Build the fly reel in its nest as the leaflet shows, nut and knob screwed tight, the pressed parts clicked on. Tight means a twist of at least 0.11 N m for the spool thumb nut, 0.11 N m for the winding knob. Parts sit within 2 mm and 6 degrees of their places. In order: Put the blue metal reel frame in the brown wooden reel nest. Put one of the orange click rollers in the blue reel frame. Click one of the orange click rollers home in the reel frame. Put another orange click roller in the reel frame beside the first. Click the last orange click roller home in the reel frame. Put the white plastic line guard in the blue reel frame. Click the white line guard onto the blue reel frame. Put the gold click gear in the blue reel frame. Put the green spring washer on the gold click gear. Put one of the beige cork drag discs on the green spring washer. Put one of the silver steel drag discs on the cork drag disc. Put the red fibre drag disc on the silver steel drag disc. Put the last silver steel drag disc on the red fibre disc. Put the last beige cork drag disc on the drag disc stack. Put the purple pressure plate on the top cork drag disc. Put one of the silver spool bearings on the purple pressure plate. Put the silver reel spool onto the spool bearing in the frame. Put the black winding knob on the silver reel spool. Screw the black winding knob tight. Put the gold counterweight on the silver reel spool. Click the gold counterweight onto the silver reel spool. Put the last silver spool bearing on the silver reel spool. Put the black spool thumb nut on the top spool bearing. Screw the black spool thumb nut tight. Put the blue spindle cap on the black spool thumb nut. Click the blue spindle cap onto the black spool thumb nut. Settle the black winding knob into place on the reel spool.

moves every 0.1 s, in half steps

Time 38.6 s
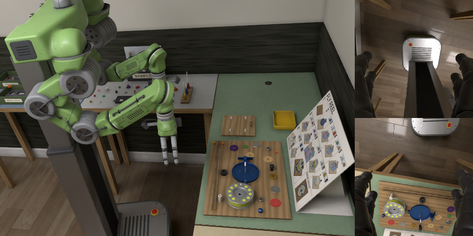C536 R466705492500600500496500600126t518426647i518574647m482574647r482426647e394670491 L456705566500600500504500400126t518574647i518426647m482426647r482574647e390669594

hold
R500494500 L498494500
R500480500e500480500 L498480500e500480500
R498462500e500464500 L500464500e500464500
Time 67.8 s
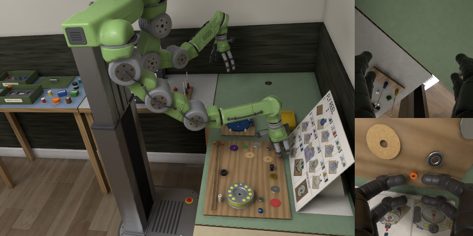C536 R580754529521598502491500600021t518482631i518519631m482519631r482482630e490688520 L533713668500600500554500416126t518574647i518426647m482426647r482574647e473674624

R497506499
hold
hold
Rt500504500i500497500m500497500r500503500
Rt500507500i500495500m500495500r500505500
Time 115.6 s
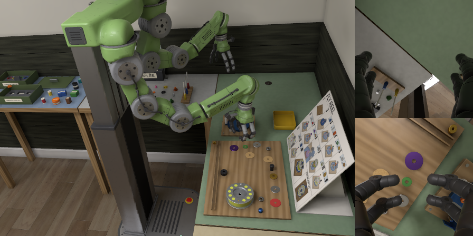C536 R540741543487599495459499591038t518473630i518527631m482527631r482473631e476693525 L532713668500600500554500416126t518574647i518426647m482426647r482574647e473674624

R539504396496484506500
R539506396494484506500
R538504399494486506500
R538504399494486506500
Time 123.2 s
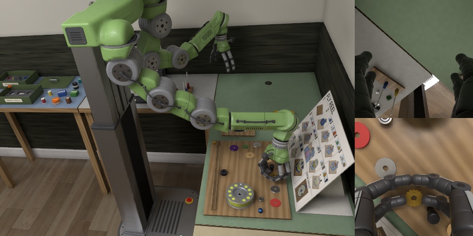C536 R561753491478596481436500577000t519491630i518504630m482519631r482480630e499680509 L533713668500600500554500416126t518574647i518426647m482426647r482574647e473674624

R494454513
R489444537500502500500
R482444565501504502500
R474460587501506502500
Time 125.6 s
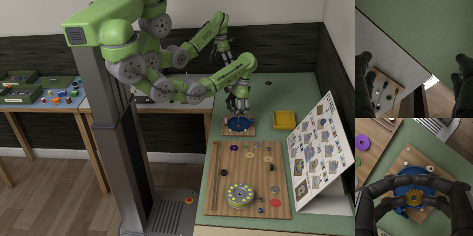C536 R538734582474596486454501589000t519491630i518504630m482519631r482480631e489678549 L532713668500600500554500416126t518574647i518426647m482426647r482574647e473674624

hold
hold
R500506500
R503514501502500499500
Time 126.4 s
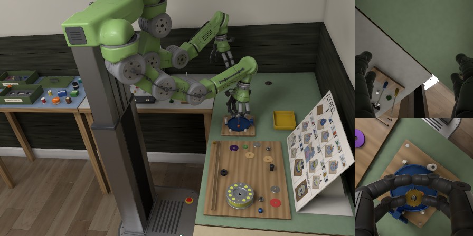C536 R538739582474596486454500589000t519491630i518504630m482519631r482480631e490679549 L533713668500600500554500416126t518574647i518426647m482426647r482574647e473674624

R496528499
R497538499
R497542499i500498499
R497540499
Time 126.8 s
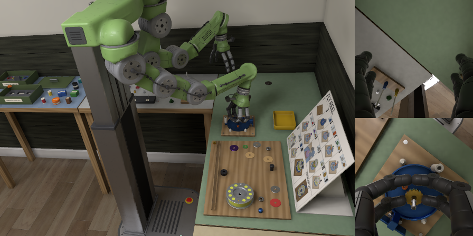C536 R538748582473595486454500589000t519491630i518504630m482519631r482480631e490679549 L532713668500600500554500416126t518574647i518426647m482426647r482574647e473674624

R497532499
R497522499
R497510499
hold
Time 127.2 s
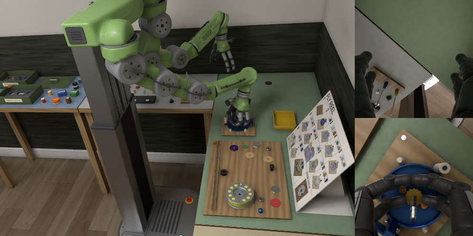C536 R538752583474595486454500589000t519491630i518504630m482519631r482480631e491678550 L532713668500600500554500416126t518574647i518426647m482426647r482574647e473674624

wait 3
R499498496
R499496496
hold
hold
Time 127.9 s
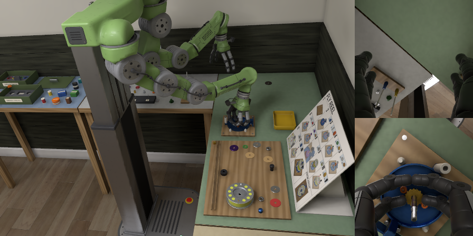C536 R538752582474596486454500589000t519491630i518504630m482519631r482480631e491678549 L532713668500600500554500416126t518574647i518426647m482426647r482574647e473674624

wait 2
Rt500499500i500501499m500498499r500502499
Rt500492500i500510500m500501499r500499499
Rt500486502i500518501m500503500r500497500
Rt500487500i500518501m500504500r500496500
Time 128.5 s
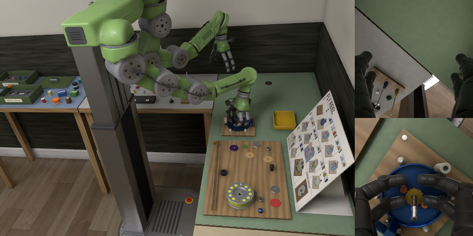C536 R538752582474596486454500589019t518481631i518516631m482521630r482479630e491678549 L532713668500600500554500416126t518574647i518426647m482426647r482574647e473674624

Rt500492500
Rt500498499
Ri500501500
hold
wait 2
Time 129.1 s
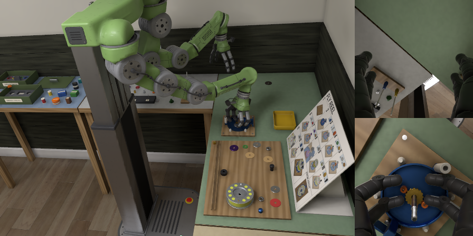C536 R538752582474596486454500589031t518477630i518524631m482523631r482477630e491678549 L532713668500600500554500416126t518574647i518426647m482426647r482574647e473674624

R497480497
R496458495
R498434488503498495500
R502422474505498490500t500499500i500501500m500501500r500499500
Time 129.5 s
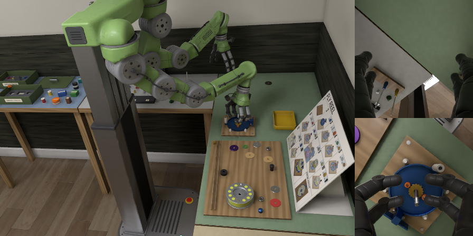C536 R539742581477597488453500588031t518477630i518524631m482523631r482477630e489681548 L533713668500600500554500416126t518574647i518426647m482426647r482574647e473674624

R507436451509496482500
R511464431513494477500
R513496418516492472500
R515516417518492471500
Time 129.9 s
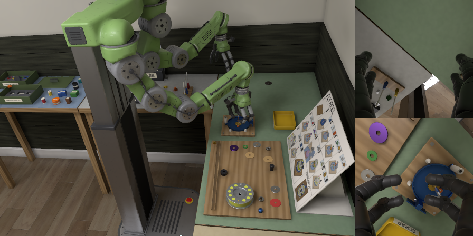C536 R542737567496600498449500586033t518476630i518524631m482524631r482476630e480691537 L532713668500600500554500416126t518574647i518426647m482426647r482574647e473674624

R515526417518492471500
R515524419517492469500
R512528422517492469500
R513528430518494473500
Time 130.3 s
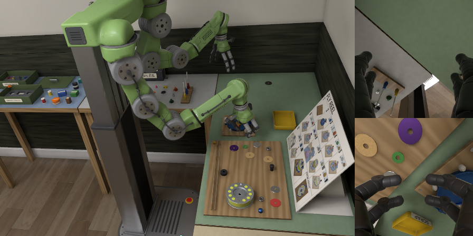C536 R546742552516598511444500583033t518476630i518524631m482524631r482476630e467701524 L532713668500600500554500416126t518574647i518426647m482426647r482574647e473674624

R508532449514496479500
R506530466510498486500
R501520483504498492500
hold
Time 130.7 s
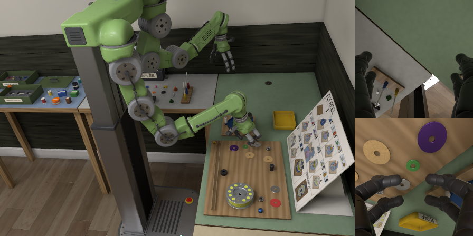C536 R548747546524596518443499582033t518476630i518524631m482524631r482476630e460705519 L532713668500600500554500416126t518574647i518426647m482426647r482574647e474674624

hold
hold
R498512501
R500524500
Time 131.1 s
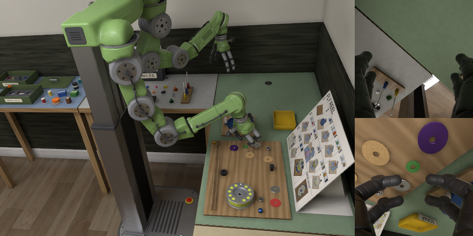C536 R548748546524595517443500582033t518476630i518524631m482524631r482476630e459705519 L532713668500600500554500416126t518574647i518426647m482426647r482574647e473674624

R500530500
R500528500
R497524499
R497516499
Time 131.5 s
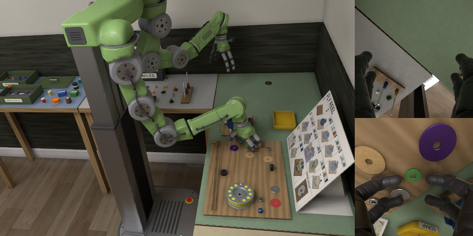C536 R548755546524596517443500582033t518476630i518524631m482524631r482476630e459705519 L533713668500600500554500416126t518574647i518426647m482426647r482574647e473674624

hold
hold
Rt500503500i500498500m500497500r500503500
Rt500505500i500495500m500495500r500505500
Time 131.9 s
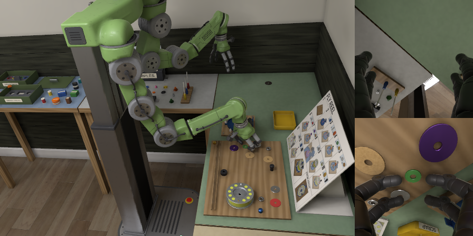C536 R549755546524595517443500582031t518477630i518524630m482523631r482477630e459705519 L532713668500600500554500416126t518574647i518426647m482426647r482574647e474674624

Rm500495500
Rt500503501i500496501m500495500r500505500
Ri500496501m500495500r500505500
Rt500502501i500496501m500495500r500505500
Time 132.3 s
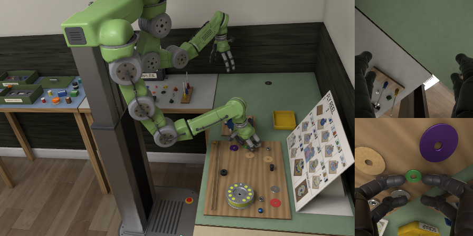C536 R549755546524595517443500582022t518481630i518519630m482517631r482482630e459705519 L532713668500600500554500416126t518574647i518426647m482426647r482574647e474674624

Rt500503500i500495500m500495500r500505500
Rt500503500i500495500m500495500r500505500
Rt500504500i500495500m500495500r500505500
Rt500499500i500500501m500495500r500505500
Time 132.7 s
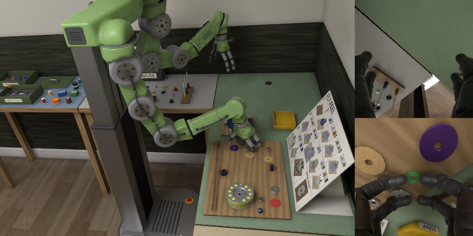C536 R549755546524595517443500582016t518483631i518516631m482511631r482489631e459705519 L532713668500600500554500416126t518574647i518426647m482426647r482574647e474674624

Rm500495500r500505500
Rm500495500r500505500
Ri500501500m500495500r500505500
Rt500504499i500496498m500497498r500503498
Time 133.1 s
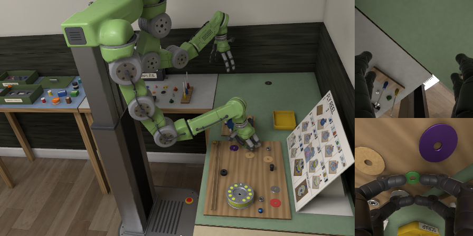C536 R549755546524596517443500582017t518483630i518515630m482506631r482493631e459705519 L532713668500600500554500416126t518574647i518426647m482426647r482574647e474674624

Rt500507498i500491496m500493495r500506495
Rt500509497i500488495m500490493r500510493
Ri500487494r500509494
Rr500509495
R496504499
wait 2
R496496501
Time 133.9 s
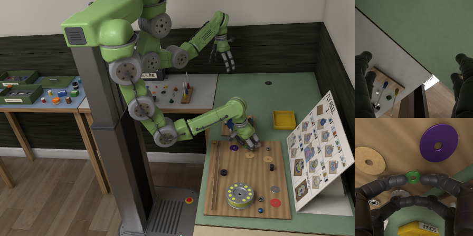C536 R549755546524595517443500582016t518484631i518516631m482505630r482494629e459705519 L532713668500600500554500416126t518574647i518426647m482426647r482574647e474674624

R496486506500502500500
R497476522500504500500t500508496i500489494m500493495r500507496
R497470541500506500500t500506497i500492497m500496498r500504498
R497460566500510500500t500505497i500493497m500497498r500503499
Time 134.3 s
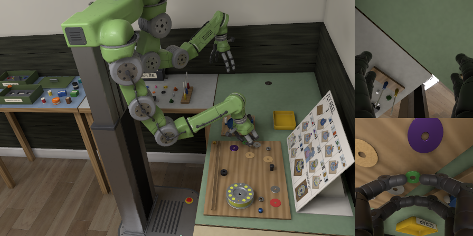C536 R548751551524596516445500583016t519483631i518515631m482506630r482494629e459705520 L533713668500600500554500416126t518574647i518426647m482426647r482574647e474674624

R497450585500512500500
R496444596500514500500t500505497i500492496m500496498r500504498
R497444598500514500500t500506497i500491496m500494497r500505497
R496446596500514500500t500505497i500492496m500496498r500504498
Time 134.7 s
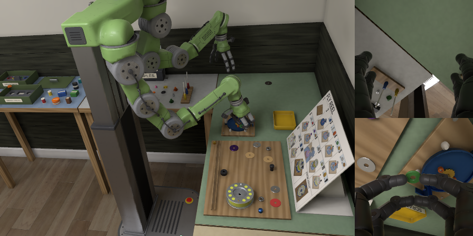C536 R548740570526596513453501588016t519484631i518515631m482506630r482494630e465702528 L532713668500600500554500416126t518574647i518426647m482426647r482574647e473674624

R494452590503512501500t500506497i500491496m500495497r500505497
R496472571502510499500t500507496i500490495m500494496r500506497
R497492547502506499500t500505497i500493496m500496498r500503498
R497502522500504500500
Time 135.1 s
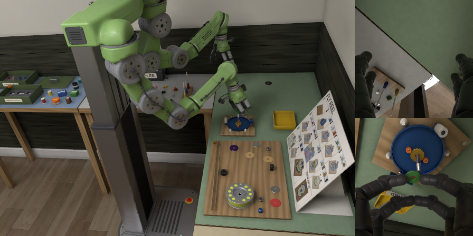C536 R547735585527596511460500592016t519484631i518515631m482506630r482494630e469698537 L532713668500600500554500416126t518574647i518426647m482426647r482574647e473674624

R498500507
hold
hold
R495508497
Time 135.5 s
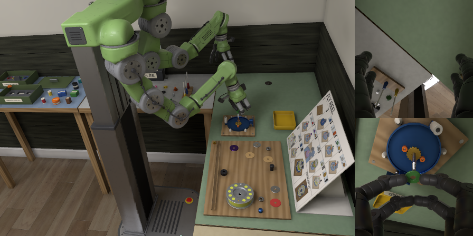C536 R547735586527596511461500592016t519484631i518515631m482506630r482494630e469697537 L532713668500600500554500416126t518574647i518426647m482426647r482574647e473674624

R494516500
R494520500
R496518499
R497518497
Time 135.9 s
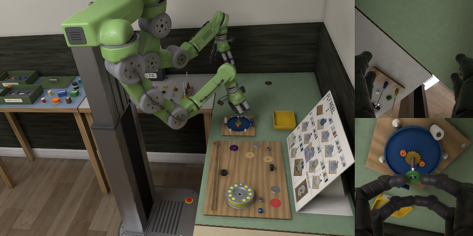C536 R547738586527596511461500592016t519484631i518516631m482506630r482494630e468698537 L532713668500600500554500416126t518574647i518426647m482426647r482574647e473674624

R499518498
R499526498
R497534499
R497540499
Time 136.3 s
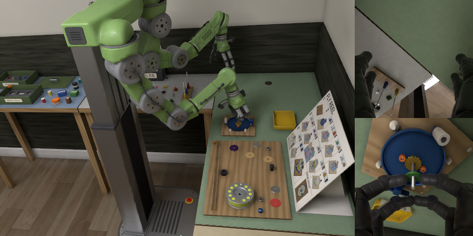C536 R547744586527596511461500592016t519484631i518516631m482506630r482494630e468699536 L532713668500600500554500416126t518574647i518426647m482426647r482574647e473674624

R497540499i500493497
R497532499
R497520499
R497508499
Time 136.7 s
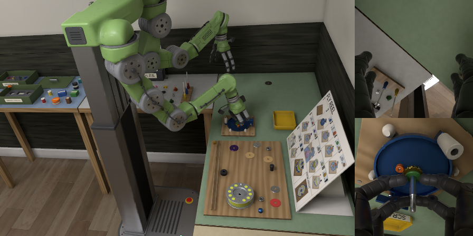C536 R547751587527596511461500592016t519484631i518516631m482506630r482494630e467700536 L533713668500600500554500416126t518574647i518426647m482426647r482574647e473674624

hold
hold
Rt500502499i500496498m500498499r500502499
Rt500501500i500499500m500499500r500501500
Rt500499500i500501500m500501500r500499500
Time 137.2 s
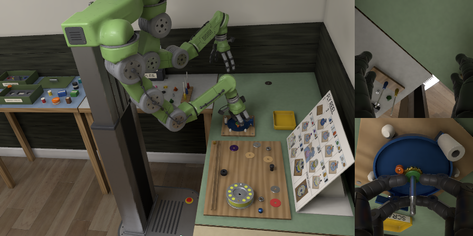C536 R547752587527596511461500592016t519484631i518516631m482506630r482493630e467700536 L532713668500600500554500416126t518574647i518426647m482426647r482574647e473674624

Rt500498500i500502500m500502500r500498500
Rt500497500i500503500m500502500r500498500
Rt500496500i500504500m500503500r500497500
Rt500491501i500509500m500512500r500488500
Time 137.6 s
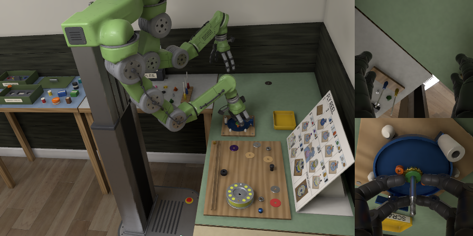C536 R547752586527596511461500592021t519481631i518518631m482508630r482491630e467700536 L532713668500600500554500416126t518574647i518426647m482426647r482574647e473674624

Ri500509500m500512500
Rt500498499i500503499
Rt500504499i500498499
Ri500496500
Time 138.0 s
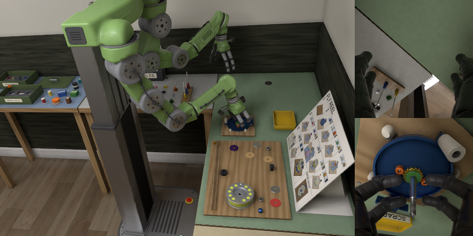C536 R547752586527596511461500592030t519477631i518523630m482520631r482480630e467700535 L532713668500600500554500416126t518574647i518426647m482426647r482574647e473674624

hold
hold
hold
R497480499
R499456496
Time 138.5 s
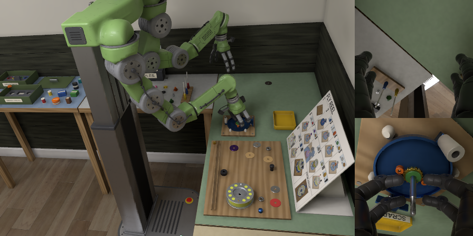C536 R547750586527596511461500592026t519479631i518521631m482520631r482480630e467700536 L532713668500600500554500416126t518574647i518426647m482426647r482574647e473674624

R499430490
R499416479499500503500t500497500i500503500m500504500r500496500
R499422454498502507500t500494500i500506500m500507500r500493500
R501444426496506512500
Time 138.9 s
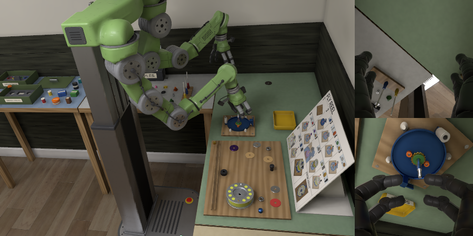C536 R547735582526596511461500592031t519476631i518523631m482524631r482477630e469698535 L532713668500600500554500416126t518574647i518426647m482426647r482574647e473674624

R500484405494508515500
R502516398494508515500
R501536394494506515500
R501538396494506515500
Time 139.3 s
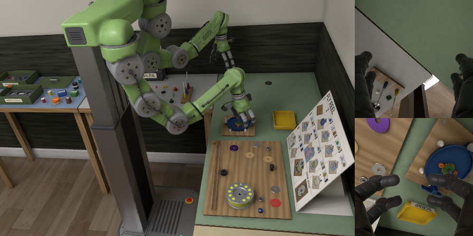C536 R547736561517598507466499594038t519473631i518527631m482527631r482473630e469699528 L533713668500600500554500416126t518574647i518426647m482426647r482574647e473674624

R499540397493508517500
R500538399494508515500
R499538401494506515500
R499536408496506512500
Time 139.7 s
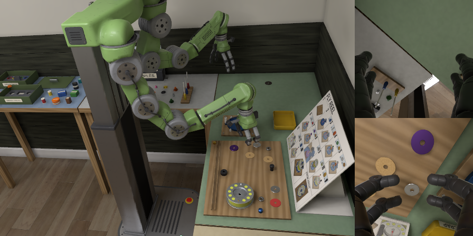C536 R547745540505600503471499596038t519473631i518527631m482527631r482473630e470700522 L532713668500600500554500416126t518574647i518426647m482426647r482574647e473674624

R501526426495506510500
R499518448496504508500
R499508471
hold
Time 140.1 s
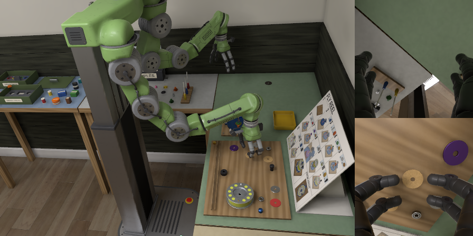C536 R547749528499600501473499596038t519473631i518527631m482527631r482473630e472699518 L533713668500600500554500416126t518574647i518426647m482426647r482574647e473674624

hold
hold
hold
R497518499
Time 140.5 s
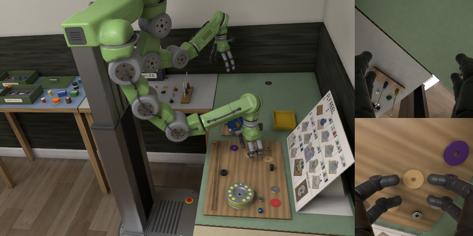C536 R547749528500600500473500596038t519473631i518527631m482527631r482473630e472699518 L532713668500600500554500416126t518574647i518426647m482426647r482574647e473674624

R497534499499502498500
R496536499
R497528499
R497516499
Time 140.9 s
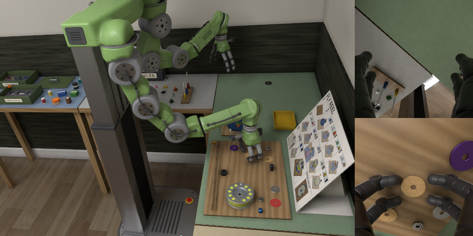C536 R547756528500600500474500597038t519473631i518527631m482527631r482473630e471701518 L533713668500600500554500416126t518574647i518426647m482426647r482574647e473674624

hold
hold
Rt500505500i500498500m500498500r500502500
Rt500507500i500495500m500495500r500505500
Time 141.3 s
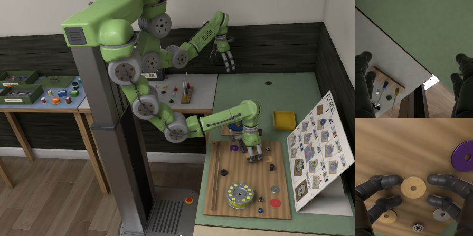C536 R547757528500600500474500597034t519476630i518526630m482526630r482474630e471701518 L532713668500600500554500416126t518574647i518426647m482426647r482574647e473674624

hold
Ri500496500m500495500r500504500
Ri500496501m500496501r500504501
Ri500496501m500496501r500504501
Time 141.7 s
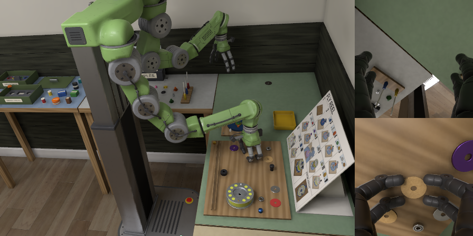C536 R547757528501600500474500597025t519480630i518520630m482521630r482479630e471701518 L532713668500600500554500416126t518574647i518426647m482426647r482574647e473674624

Rt500502500i500496500m500495500r500505500
Rt500503500i500495500m500495500r500505500
Rt500503500i500495500m500495500r500505500
Rt500503500i500495500m500495500r500505500
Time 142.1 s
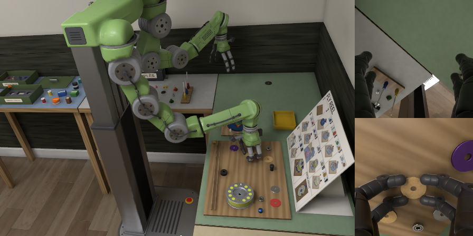C536 R547757528501600500474500597018t519482631i518516631m482516631r482483631e470701518 L532713668500600500554500416126t518574647i518426647m482426647r482574647e473674624

Rt500499499i500499499m500499499r500502499
Rt500502498i500495497m500495497r500505497
hold
Rt500503499i500495498m500494498r500507498
